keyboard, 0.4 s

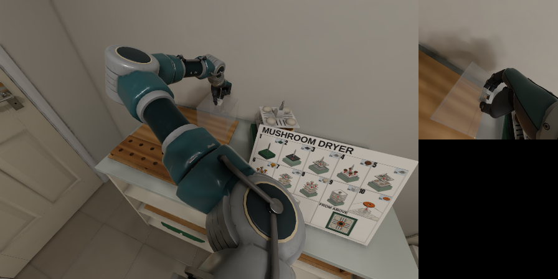R 42 424 689, 0 100 0, 42 0 91, 29, tips 15 25 124, 24 69 125, 6 69 125, -10 40 64, -21 39 58. Base. Head -68 45. Camera 613, 0 71 70, 100 0 0

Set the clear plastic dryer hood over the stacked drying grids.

> r5 x16 thumb 0 4 -2 index 1 -4 -1 middle 0 -4 -1 ring 0 0 -4 little 0 0 -3
